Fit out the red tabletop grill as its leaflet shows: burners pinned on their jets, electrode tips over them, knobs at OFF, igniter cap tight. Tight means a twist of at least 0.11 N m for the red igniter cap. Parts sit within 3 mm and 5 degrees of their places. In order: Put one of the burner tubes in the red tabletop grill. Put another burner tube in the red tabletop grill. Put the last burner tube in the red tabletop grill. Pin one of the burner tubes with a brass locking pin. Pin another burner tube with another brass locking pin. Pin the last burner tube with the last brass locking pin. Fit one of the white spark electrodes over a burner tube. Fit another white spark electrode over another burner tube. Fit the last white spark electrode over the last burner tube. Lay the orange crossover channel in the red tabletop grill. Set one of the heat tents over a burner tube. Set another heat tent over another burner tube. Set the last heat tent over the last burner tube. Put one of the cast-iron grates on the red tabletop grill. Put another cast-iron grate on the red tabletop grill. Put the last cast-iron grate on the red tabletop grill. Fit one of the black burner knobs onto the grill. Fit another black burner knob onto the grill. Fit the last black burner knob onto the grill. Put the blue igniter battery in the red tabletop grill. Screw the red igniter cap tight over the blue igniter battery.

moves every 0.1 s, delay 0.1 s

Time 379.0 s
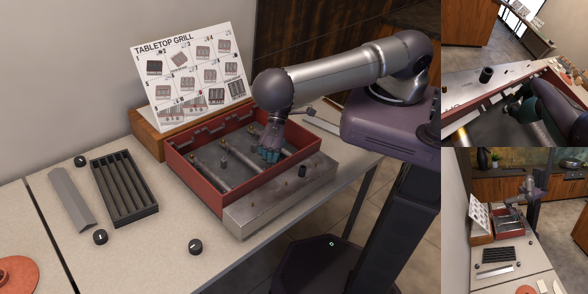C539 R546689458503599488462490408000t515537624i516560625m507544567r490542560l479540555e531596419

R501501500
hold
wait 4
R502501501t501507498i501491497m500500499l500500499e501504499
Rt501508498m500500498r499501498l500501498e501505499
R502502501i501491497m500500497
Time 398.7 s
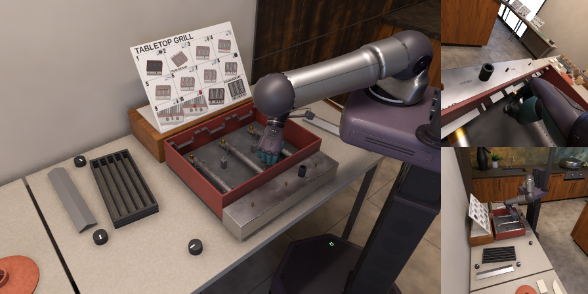C539 R545692457503599488462490408001t515535625i516557626m506545563r490543556l478542551e532598418

Rm500500501
Rl501499501
hold
Rr500500501
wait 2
Rt501505499i501496499
Rt500501500i500499500r500500499
Rt500498500i500502500
Rt500496500i499504500
Rt500492499i499509499m500500502r500499502l500499502
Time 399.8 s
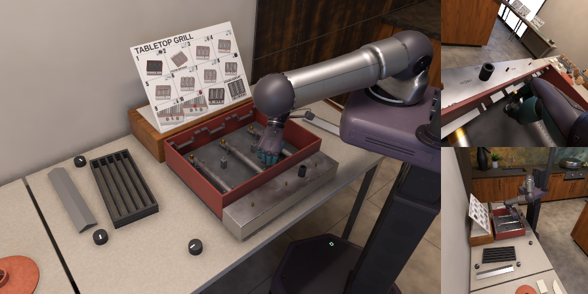C539 R545692457503599488462490408005t515532625i516559626m506545564r490543557l478541552e532599418

Rt500492499m500499505r500497503
Rt500497499i500505499m500499504r500498506l500498505
Ri500501500m500498505r500500504
Rt500502500m500498504r500500503
Rm500499504r500500502l501500502
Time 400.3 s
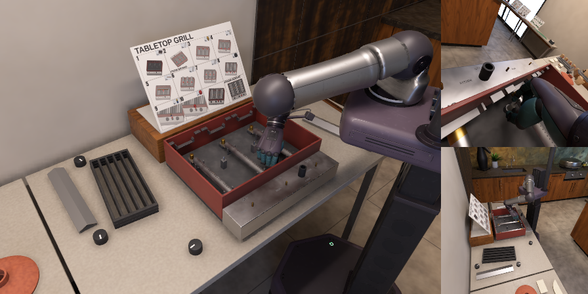C539 R545692457503599488462490408012t515527624i515566626m506542570r490541562l478539557e532599418

Rr500499503
Rm500501502r500500502l501500502
Rr500500502
Rm500501502
Rl500500501
R501497501
R501495501e501500498
R501494501
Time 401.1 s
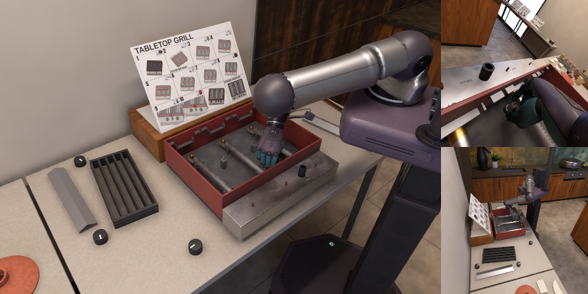C539 R545692457503599488462490408012t515528624i515566626m507543574r490540566l479539560e532599418

R501494500
R501494500
R501495500t500499500
R501496500
hold
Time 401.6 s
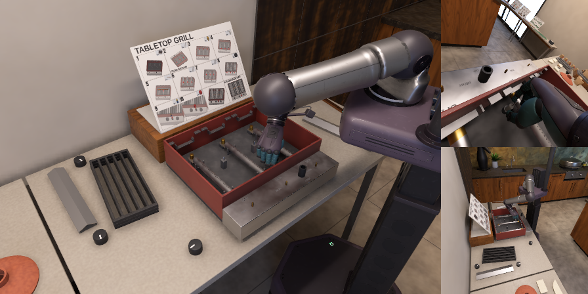C539 R545690457503599488462490408013t515527624i515566626m507543574r490540566l479539560e532598417

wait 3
R502499500
R503498499
R503494498
R503489499
R502485500
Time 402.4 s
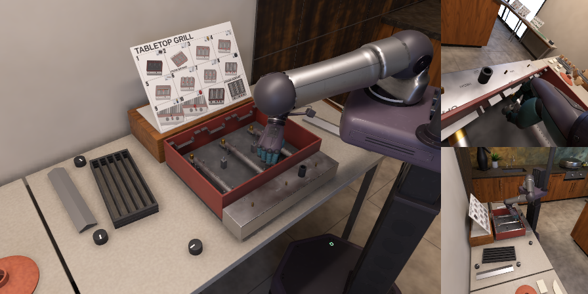C539 R545689457503599488462490408013t515527624i515566626m507543574r490540566l479539560e532596417

R501482501e501491496
R499475502e499481498
R498467503500501500500t500499500i500501500e497467502
R497462503503503501500
R498462502506505501500i500502500
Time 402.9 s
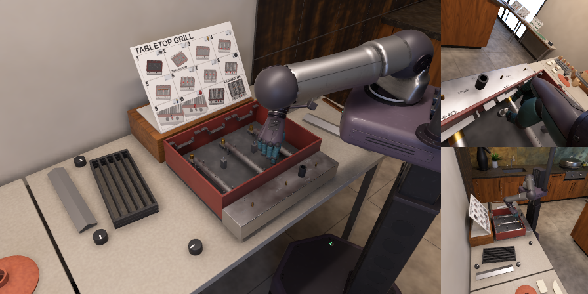C539 R545681457503599489462491408013t515527624i515566626m507543574r490540566l479539560e531591416

R498463501509507502500t500499500
R498466502510508502500
R502475511507513501500
R506485521504517500500e497490510
R510493529501521500500e489499526
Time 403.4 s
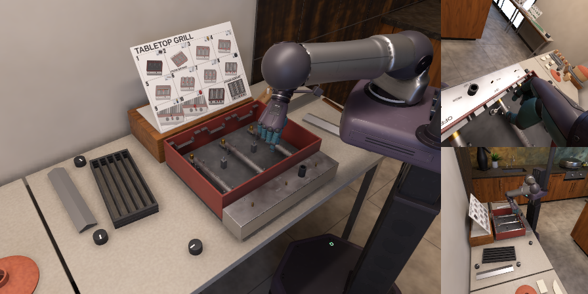C539 R544666459500600499451500413015t515526624i515568626m507543574r490540566l479539560e534575412

R512497532500522500500e487503532
R513498533500522500500e488502536
R514499533500522500500e489502537
R514498533500522500500e491501538
R514497533500522500500e492501537
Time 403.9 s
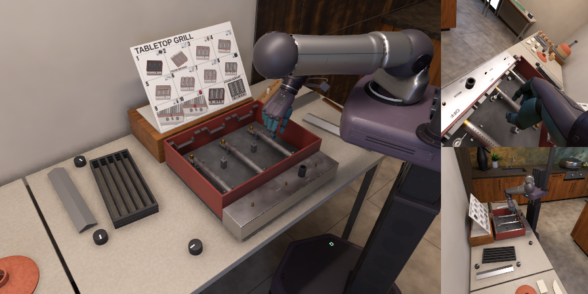C539 R548665471500600500430500429015t515526624i515568626m507543574r490540566l479539560e530576423

R514497533501522500500e494501536
R513497534501523500500e495500535
R513498533501523500500e497499535
R513498533500523500500e498499535
R513497532500522500500e499498533
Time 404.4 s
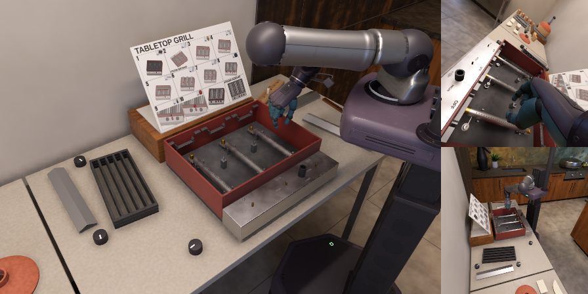C539 R553664484500600500411500454015t515525624i515568626m507543574r490540566l479539560e527576438

R513496533500522500500e500497532
R513496532500522500500e501497530
R513497532501523500500
R513497532501523500500
R513497533501523500500
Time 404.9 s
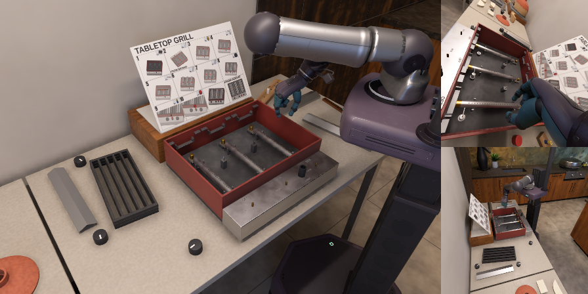C539 R557663497500600499401500484015t515525624i515568626m507543574r490540566l479539560e527575451

R510498535500522501500
R507500538500522501500e504497524
R505503540500521500500e504499522
R503504539500520500500e504500519
R503503528500515500500e503500514
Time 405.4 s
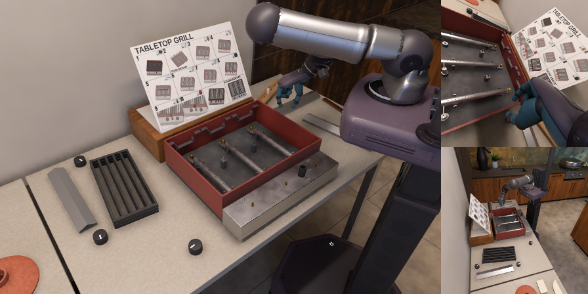C539 R561663511500600499401500515015t515525624i515568626m507543574r490540566l479539560e529573461

R502501516
hold
hold
hold
R502501513500507500500
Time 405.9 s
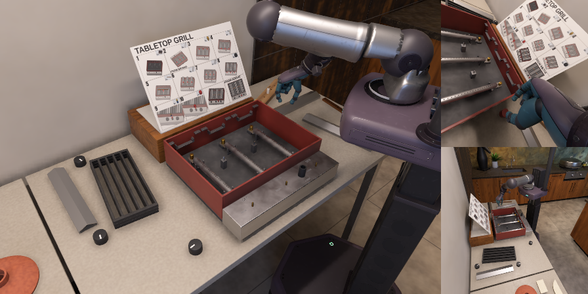C539 R561664519500600499404500528015t515525624i515568626m507543574r490540566l479539560e530573465

R503503527500513500500
R504504538500519501500
R505504541500521501500
R504504541500522501500e505500516
R504503541500522500500e504501513
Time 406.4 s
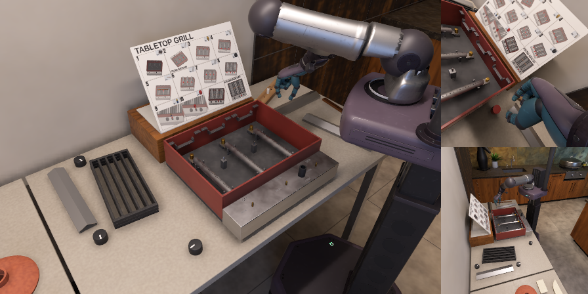C539 R562665530499600499412500547015t515525624i515568626m507543574r490540566l479539560e531572470

R504503541500522500500e504501512
R505503541500522500500e505500513
R505504540500522501500e505500513
R504504540500522501500e505500512
R503504540500522500500
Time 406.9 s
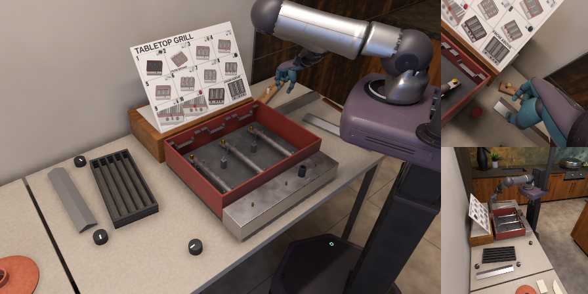C539 R564667548498600498432500573015t515525624i515568626m507543574r490540566l479539560e533572477

R502503540500522500500
R502503541500522500500
R503504541500522500500
R503504541500522500500
R502505542500521501500
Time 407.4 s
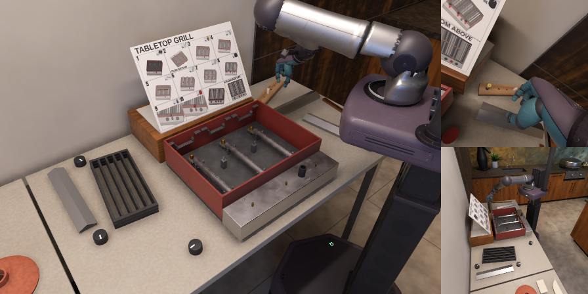C539 R565669565497600498458501591015t515525624i515568626m507543574r490540566l479539560e536572482

R496510543500521501500
R490516546501520501500
R485522547501520501500
R483525548500520502500
R483525548500520502500
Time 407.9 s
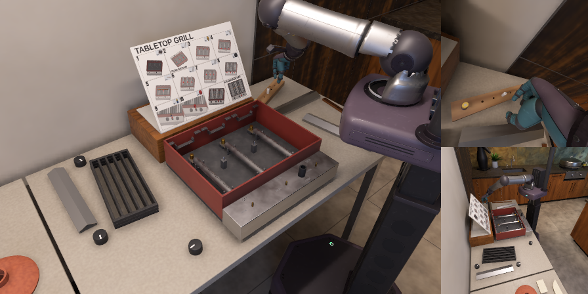C539 R561676583495600498485501599015t515525624i515568626m507543574r490540566l479539560e540574491

R485524545500519502500
R490520533501514501500
R495517518
R499516505
R500515499
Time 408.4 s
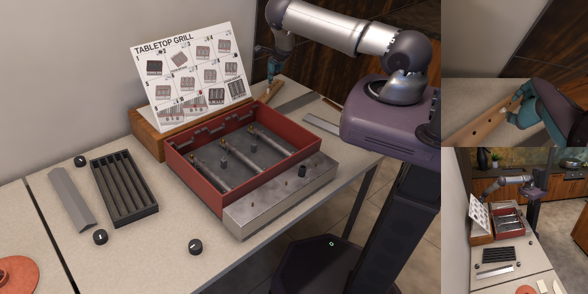C539 R557684596493600499502501600015t515525624i515568626m507543574r490540566l479539560e546578499

R501513499
R502510499
R501506499
R501503499
hold
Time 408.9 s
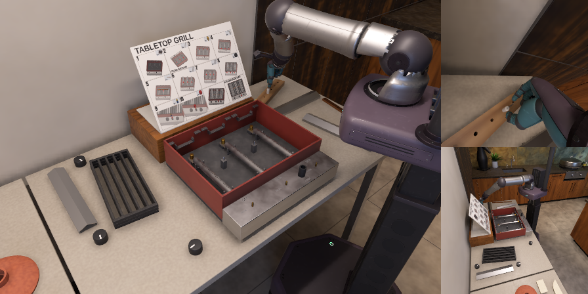C539 R557688595493600500503500600015t515525624i515568626m507543574r490540566l479539560e546582500

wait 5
R500499498
hold
hold
hold
hold
